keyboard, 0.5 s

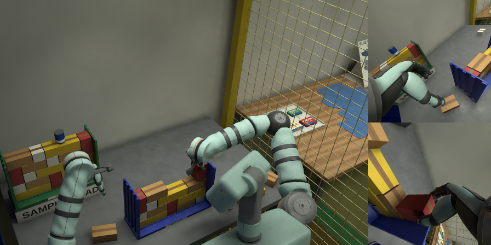R 109 974 1111, 38 89 24, -53 0 85, 45, tips 13 10 105, 18 67 105, 4 67 106. L -227 912 911, 32 95 5, 35 -7 -93, 63, tips 13 -1 105, 18 -77 106, 3 -77 105. Base. Camera 1188, 3 58 82, 100 -5 0

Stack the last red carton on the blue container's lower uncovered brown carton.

R> d7 f11 w7 q1 l1 x15 thumb 1 -5 1 index 0 3 0
